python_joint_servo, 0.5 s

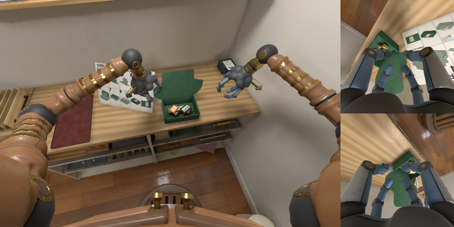R joints 62 68 -88 93 85 -79 -73, 709 -313 246, 6 37 -93, -22 91 34, 48, tips 0 -34 179, 33 0 179, 0 33 179, -33 0 179. L joints 47 60 -85 112 58 -93 -20, 666 128 258, 18 -13 -97, -17 97 -17, 45, tips 0 33 178, 32 0 178, 0 -32 178, -33 0 178. Torso joints 543. Base. Head 1 57. Camera 106 1 924, 54 1 -84, 2 -100 0
right.servo_j([1.086, 1.182, -1.531, 1.628, 1.477, -1.384, -1.279])
right.gripper.move(0.048)
right.move_thumb(0.000, -0.034, 0.179)
right.move_index(0.033, 0.000, 0.179)
right.move_middle(0.000, 0.033, 0.179)
right.move_ring(-0.033, 0.000, 0.179)
left.servo_j([0.821, 1.044, -1.485, 1.949, 1.007, -1.616, -0.356])
left.gripper.move(0.045)
left.move_thumb(0.000, 0.033, 0.178)
left.move_index(0.032, 0.000, 0.178)
left.move_middle(0.000, -0.032, 0.178)
left.move_ring(-0.033, 0.000, 0.178)
torso.move(0.543)
base.move(0.000, 0.000, 0.000)
head.move(0.020, 0.999)

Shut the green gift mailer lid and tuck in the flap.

right.servo_j([0.727, 1.265, -1.465, 1.218, 1.586, -1.442, -1.985])
left.servo_j([0.715, 1.137, -1.455, 1.724, 1.092, -1.499, -0.806])
left.gripper.move(0.039)
left.move_thumb(0.000, 0.029, 0.177)
left.move_index(0.027, 0.000, 0.178)
left.move_middle(0.000, -0.027, 0.178)
left.move_ring(-0.028, 0.000, 0.177)
torso.move(0.542)
